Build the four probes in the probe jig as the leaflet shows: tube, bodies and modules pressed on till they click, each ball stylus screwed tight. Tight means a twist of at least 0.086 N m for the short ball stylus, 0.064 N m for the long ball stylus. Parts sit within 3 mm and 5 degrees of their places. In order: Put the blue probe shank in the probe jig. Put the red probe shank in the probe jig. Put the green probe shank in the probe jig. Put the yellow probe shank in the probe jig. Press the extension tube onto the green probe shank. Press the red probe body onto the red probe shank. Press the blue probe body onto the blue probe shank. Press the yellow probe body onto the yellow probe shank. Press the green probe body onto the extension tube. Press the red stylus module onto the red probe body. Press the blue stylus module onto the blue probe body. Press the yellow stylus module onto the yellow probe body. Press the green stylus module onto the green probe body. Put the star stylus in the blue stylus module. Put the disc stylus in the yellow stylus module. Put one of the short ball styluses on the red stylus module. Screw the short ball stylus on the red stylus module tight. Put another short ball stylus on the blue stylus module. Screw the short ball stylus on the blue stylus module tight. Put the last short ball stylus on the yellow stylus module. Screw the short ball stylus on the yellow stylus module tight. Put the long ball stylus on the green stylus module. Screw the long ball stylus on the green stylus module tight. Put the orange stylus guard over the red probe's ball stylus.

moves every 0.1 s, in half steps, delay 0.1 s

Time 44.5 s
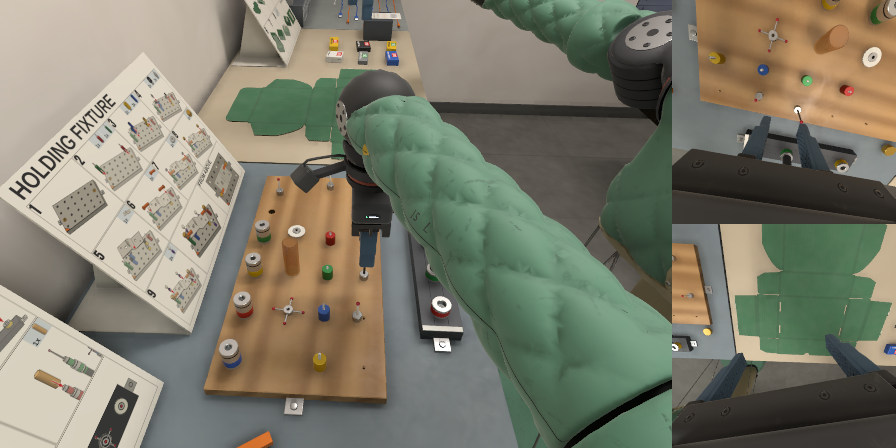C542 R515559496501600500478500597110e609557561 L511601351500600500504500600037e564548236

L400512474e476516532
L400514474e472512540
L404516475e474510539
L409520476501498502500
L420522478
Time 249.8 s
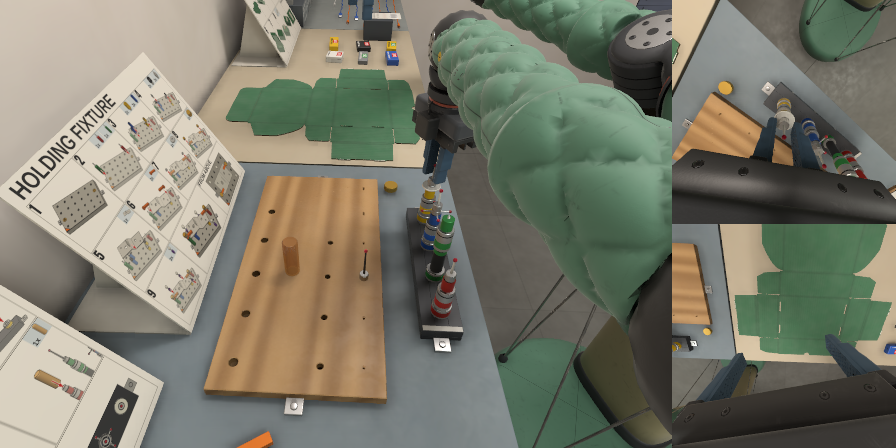C542 R515559496501600500478500597110e608557561 L545598394500600500551500414022e551529268

L502496499500384500500e504470511
L504496499500384500500
L503496497500386500500e505470511
L501498498502386499500e507468515
L501496498502386499500
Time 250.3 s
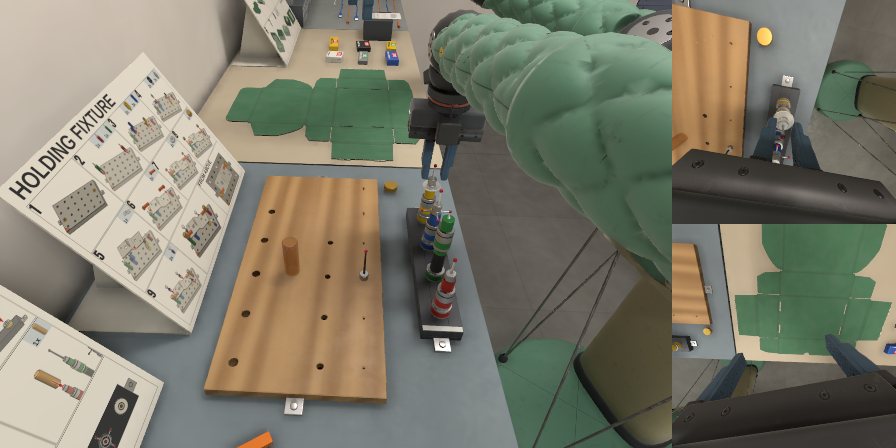C542 R515559496501600500478500597110e609556561 L545597394500600500600500502022e553519270

L504496499500388500500e507466517
L504498499500386500500
L502498499500386500500e510460518
L501498498500386500500
L501496498500388500500e511458524
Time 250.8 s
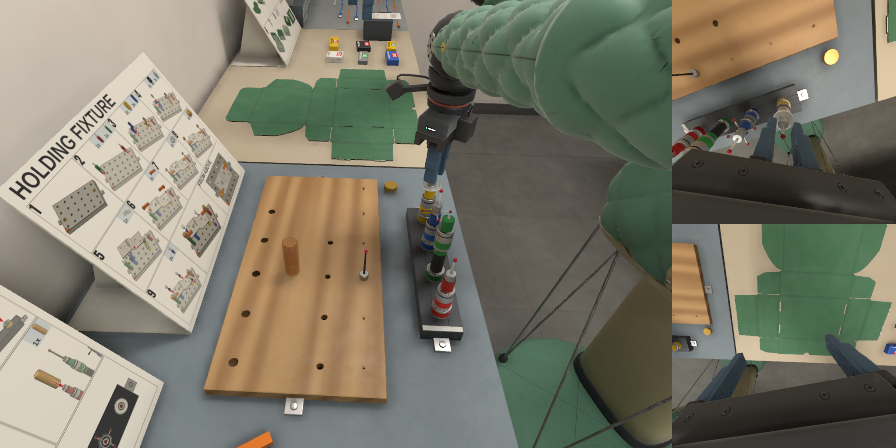C542 R515559496501600500478500597110e608557561 L545598394500600500548500587022e557508273

L504496499500386500500
L504496499501386502500e514456527
L504498499500384500500e517452528
L501496498502398499500
L502496499500438500500
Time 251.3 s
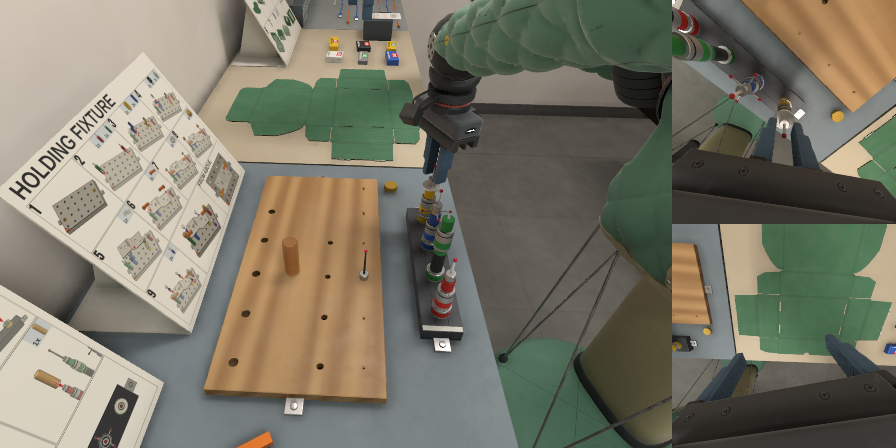C542 R515559496501600500478500597110e608557561 L545597394500600500448500586022e562494278

hold
hold
L501496498501500502500
hold
hold
